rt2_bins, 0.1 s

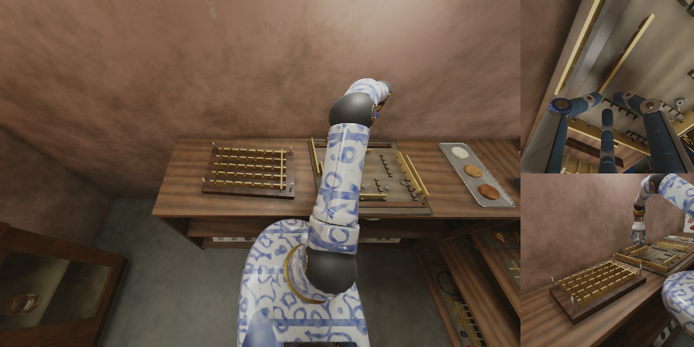R 582 -253 98, -1 0 -100, -100 -4 1, 21, tips 0 -19 147, 16 9 147, -16 9 147. Base. Head 0 57. Camera 10 151 728, 54 0 -84, 0 -100 0

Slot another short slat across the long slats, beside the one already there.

0 129 126 123 129 128 127 218 128 128 128 128 128 128 128 128 128 128 128 128 128 128
